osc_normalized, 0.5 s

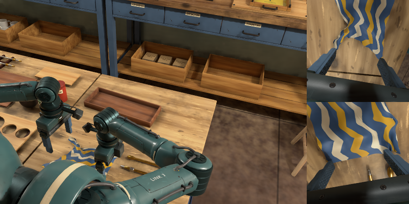R 418 -100 13, 0 0 -100, 100 -1 0, 108. L 422 87 68, 0 0 -100, -99 11 0, 90. Base. Camera -148 -415 816, 74 23 -63, 33 -94 4

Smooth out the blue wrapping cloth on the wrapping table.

[0.000, 0.000, 0.000, 0.000, 0.000, 0.000, -0.96, -0.079, -0.018, -0.110, 0.000, -0.003, -0.324, -0.64, 0.000, 0.000, 0.000]
